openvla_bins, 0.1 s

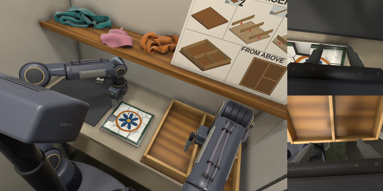R 209 210 600, -12 70 70, 91 36 -21, 110. L -137 31 907, -11 70 70, 41 -61 68, 60. Base. Camera 717, 12 -70 -70

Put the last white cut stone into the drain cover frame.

128 128 128 128 128 128 255 118 117 138 128 125 125 129 128 128 128
